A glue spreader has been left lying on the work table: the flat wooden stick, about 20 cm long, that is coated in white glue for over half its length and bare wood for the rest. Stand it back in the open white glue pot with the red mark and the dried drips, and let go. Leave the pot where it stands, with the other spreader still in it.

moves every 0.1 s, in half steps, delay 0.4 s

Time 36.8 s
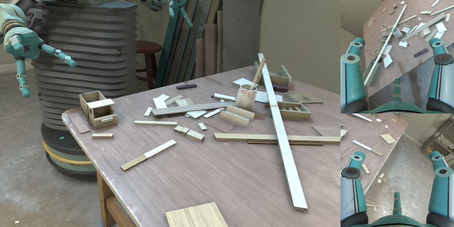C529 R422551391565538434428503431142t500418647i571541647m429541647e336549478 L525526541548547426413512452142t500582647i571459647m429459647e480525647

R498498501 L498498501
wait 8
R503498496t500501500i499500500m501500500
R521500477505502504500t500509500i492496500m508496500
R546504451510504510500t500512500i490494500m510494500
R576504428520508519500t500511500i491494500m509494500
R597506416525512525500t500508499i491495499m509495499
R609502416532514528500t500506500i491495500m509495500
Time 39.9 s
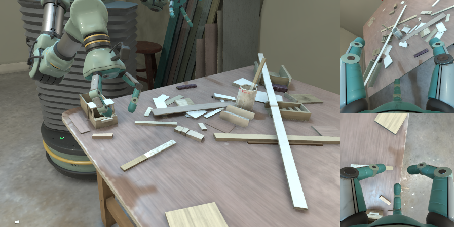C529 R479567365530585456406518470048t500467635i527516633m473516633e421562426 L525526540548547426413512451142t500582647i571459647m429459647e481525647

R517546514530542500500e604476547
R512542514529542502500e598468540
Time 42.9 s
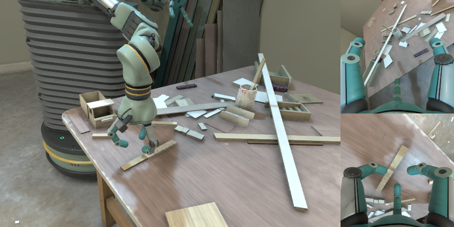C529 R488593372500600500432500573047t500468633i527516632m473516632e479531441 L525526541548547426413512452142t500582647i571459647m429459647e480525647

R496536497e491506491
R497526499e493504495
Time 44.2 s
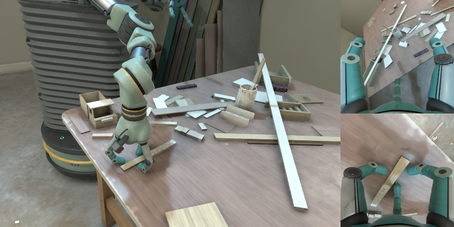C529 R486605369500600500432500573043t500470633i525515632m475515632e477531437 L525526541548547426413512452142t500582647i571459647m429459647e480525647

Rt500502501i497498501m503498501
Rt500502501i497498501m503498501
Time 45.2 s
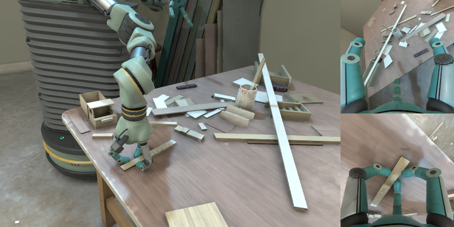C529 R486605369500600500432500573023t500476633i515509633m485509633e477531437 L525526541548547426413512452142t500582647i571459647m429459647e480525647

Rm504497500
Rm505496500
hold
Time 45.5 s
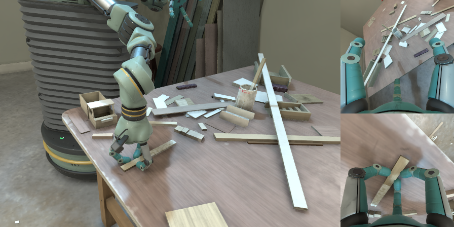C529 R486605369500600500432500573021t500476633i514508633m489508633e477531437 L525526541548547426413512451142t500582647i571459647m429459647e480525647

Rm505496500
Rm505496499
R499496498m505495499
R499492498t500505498i497498498m502497497
R497482499t500506498i496498498m503496497
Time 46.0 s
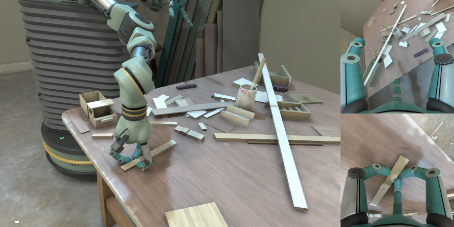C529 R486605369500600500432500573019t500475633i514508633m492507633e477531437 L525526541548547426413512451142t500582647i571459647m429459647e480525647

R497472499i496498498m502496496
R498458501
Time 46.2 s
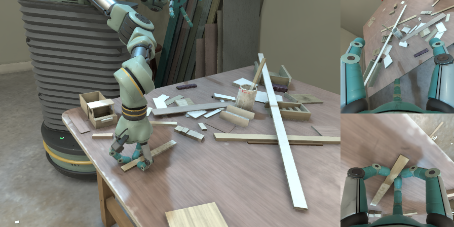C529 R486605369500600500432500573018t500475633i514508633m493506634e477531437 L525526541548547426413512451142t500582647i571459647m429459647e480525647

R499448503
R499442503
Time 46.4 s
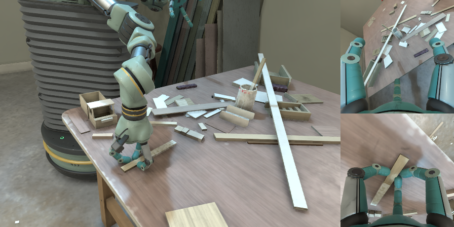C529 R486604369500600500432500573016t500476633i513507632m494507633e477531437 L525526541548547426413512452142t500582647i571459647m429459647e481525647

R499444503
R498458501
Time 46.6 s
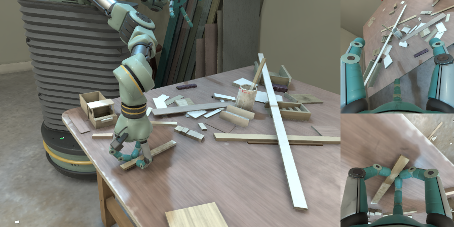C529 R486602369500600500432500573015t500476633i511507631m494507633e478529438 L525526540548547426413512452142t500582647i571459647m429459647e481525647

hold
hold
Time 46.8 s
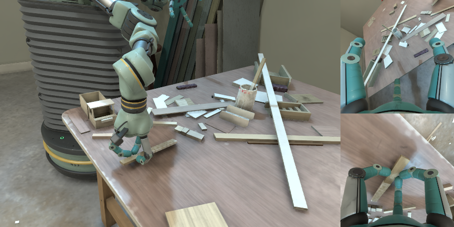C529 R486597369500600500432500573015t500476633i511508631m494507633e480527438 L525526541548547426413512452142t500582647i571459647m429459647e481525647

R498494501
hold
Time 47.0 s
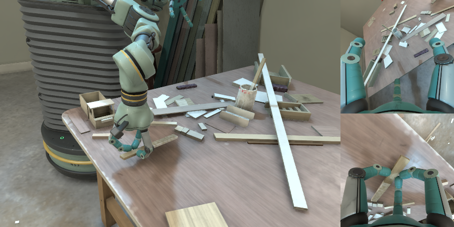C529 R486594369500600500432500573015t500476633i511508631m494507633e481524439 L525526541548547426413512452142t500582647i571459647m429459647e480525647

hold
hold
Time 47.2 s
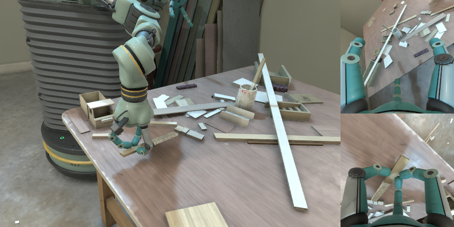C529 R486593369500600500432500573015t500476633i511508631m494507633e481524439 L525526541548547426413512452142t500582647i571459647m429459647e480525647

hold
hold
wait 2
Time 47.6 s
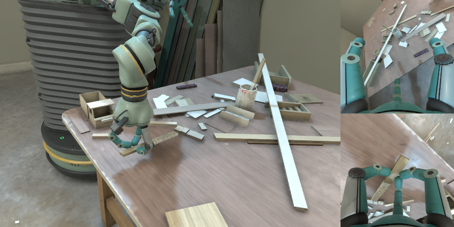C529 R486592369500600500432500573015t500476633i511508631m494507633e481524439 L525526541548547426413512452142t500582647i571459647m429459647e480525647

hold
Re508476498
Re514456492
Re516438489
Re514434483
Re510434485
Re505434481
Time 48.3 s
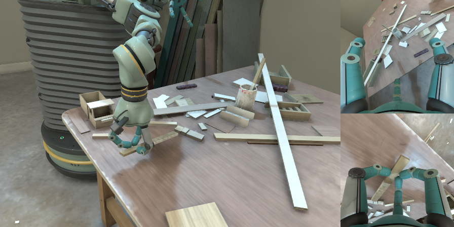C529 R486593369500600500432500573015t500476633i511508631m494507633e482521438 L525526541548547426413512452142t500582647i571459647m429459647e481525647

Re501434477
R498496501e496436472
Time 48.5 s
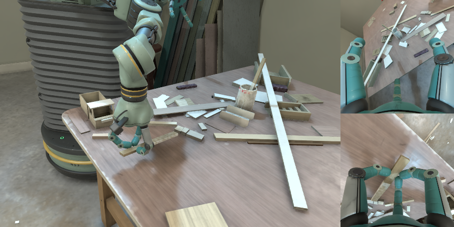C529 R486593369500600500432500573015t500476633i511508631m494507633e484516437 L525526541548547426413512452142t500582647i571459647m429459647e481525647

Re493438474
R499492503499498498500e491440471
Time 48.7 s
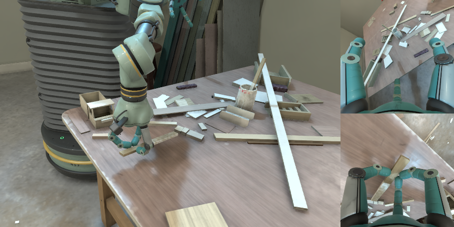C529 R486593369500600500432500573015t500476633i511508631m494507633e484510436 L525526541548547426413512452142t500582647i571459647m429459647e481525647

R504476507496490493500e500438491
R509456511490480487500e511432508
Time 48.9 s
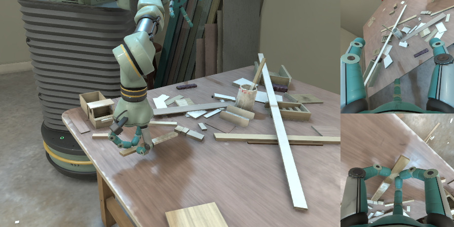C529 R486593369500600500432500573015t500476633i511508631m494507633e484505433 L525526541548547426413512452142t500582647i571459647m429459647e480525647

R516434521488470482500e521428530
R523422529484464479500e525424541
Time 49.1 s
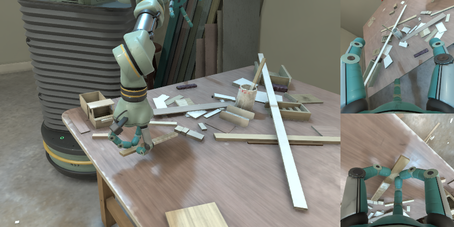C529 R486593369500600500432500573015t500476633i511508631m494507633e484500431 L525526541548547426413512452142t500582647i571459647m429459647e480525647

R528418535481460478500e526422550
R534422541479458479500
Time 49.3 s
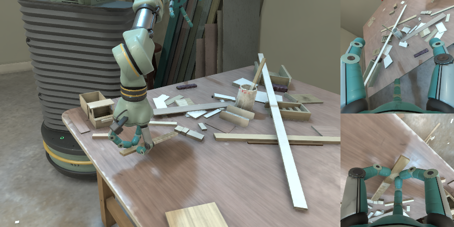C529 R486591369502600500430502571015t500476633i511508631m494507633e484494431 L525526540548547426413512452142t500582647i571459647m429459647e481525647

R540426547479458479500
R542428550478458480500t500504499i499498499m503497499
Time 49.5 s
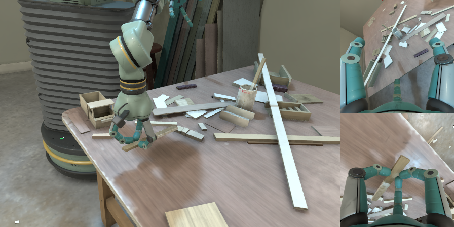C529 R488586371508600496425508565015t500476633i511508631m494507633e486488434 L525526541548547426413512451142t500582647i571459647m429459647e481525647

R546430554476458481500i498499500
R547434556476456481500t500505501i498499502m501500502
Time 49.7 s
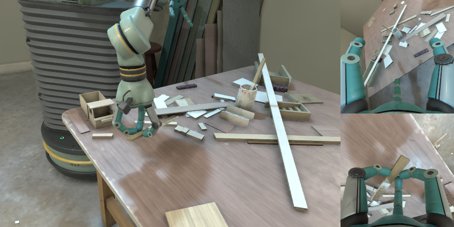C529 R490580374514599492419516556013t500477633i511507631m494506632e488482438 L525526541548547426413512452142t500582647i571459647m429459647e480525647

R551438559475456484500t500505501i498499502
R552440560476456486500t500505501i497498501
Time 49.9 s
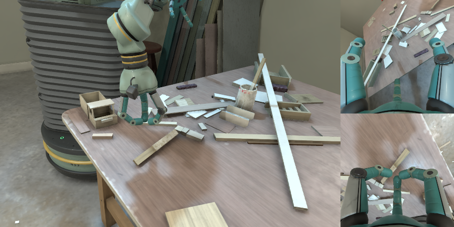C529 R494574377521597489414524545009t500480631i510506631m495503630e489476443 L525526541548547426413512452142t500582647i571459647m429459647e480525647

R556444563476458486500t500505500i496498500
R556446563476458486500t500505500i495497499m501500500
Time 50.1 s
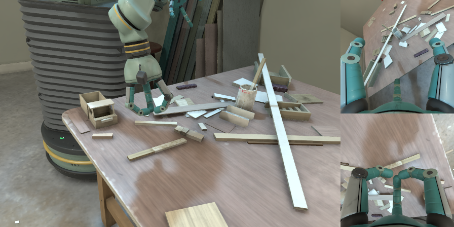C529 R498568382528595485411531533006t500483631i510506631m497502631e491471449 L525526541548547426413512452142t500582647i571459647m429459647e480525647

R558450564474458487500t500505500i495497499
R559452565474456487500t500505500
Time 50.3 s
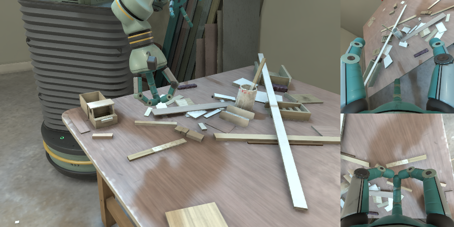C529 R502563386534592482409537519004t500486632i510505633m496502632e492468455 L525526541548547426413512451142t500582647i571459647m429459647e480525647

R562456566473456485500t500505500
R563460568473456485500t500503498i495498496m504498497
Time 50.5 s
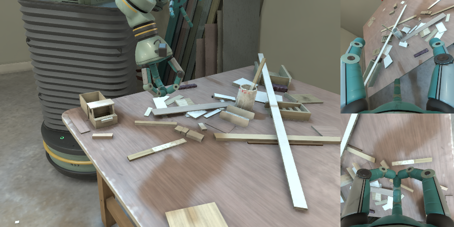C529 R507559391540590481409541506001t500489632i508505634m495502633e493466461 L525526541548547426413512451142t500582647i571459647m429459647e480525647

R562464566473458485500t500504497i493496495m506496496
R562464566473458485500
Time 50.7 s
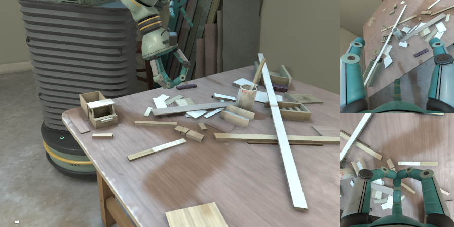C529 R512555396545587479411545492000t500491633i507504634m495503634e494464467 L525526541548547426413512451142t500582647i571459647m429459647e480525647

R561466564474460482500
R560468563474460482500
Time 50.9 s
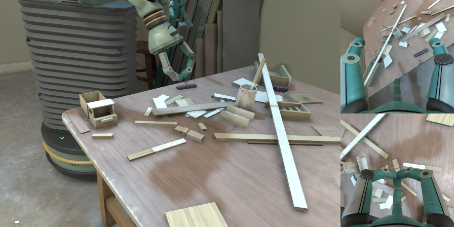C529 R517552402551583479415547478000t500492634i507504635m495504634e494464473 L525526541548547426413512451142t500582647i571459647m429459647e480525647

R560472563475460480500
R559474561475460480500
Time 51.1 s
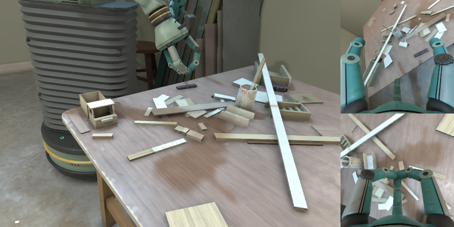C529 R522549407557580479420548464000t500492633i507504634m495504634e495464479 L525526541548547426413512451142t500582647i571459647m429459647e480525647

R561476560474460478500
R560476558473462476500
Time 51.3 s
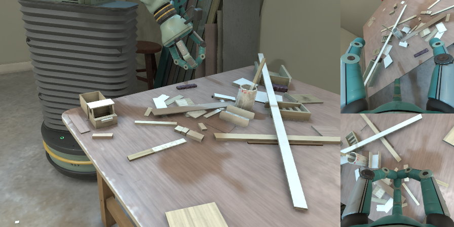C529 R527546413563575480427549452000t500492634i507503634m495503634e495464484 L525526541548547426413511451142t500582647i571459647m429459647e480525647

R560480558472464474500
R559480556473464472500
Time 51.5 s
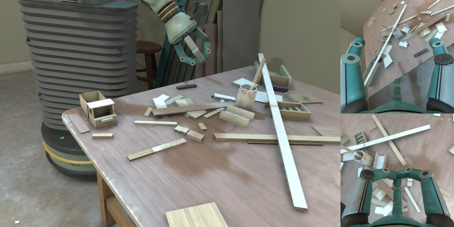C529 R532544418569570483435548441000t500492634i507503634m495503634e495465488 L525526541548547426413511451142t500582647i571459647m429459647e480525647

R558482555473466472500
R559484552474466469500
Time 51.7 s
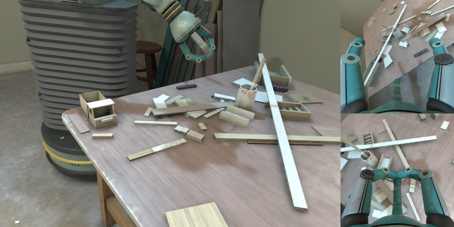C529 R538542423575565486445547431000t500492634i507503634m495503634e495466491 L525526541548547426413511451142t500582647i571459647m429459647e480525647

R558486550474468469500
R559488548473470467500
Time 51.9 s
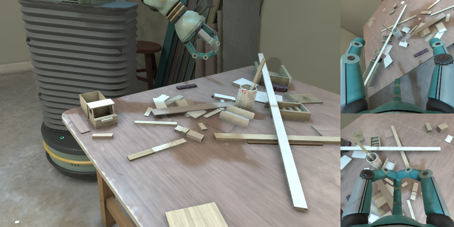C529 R543540428580559489456545422000t500492634i507503634m495503634e495468494 L525526541548547426413511451142t500582647i571459647m429459647e480525647

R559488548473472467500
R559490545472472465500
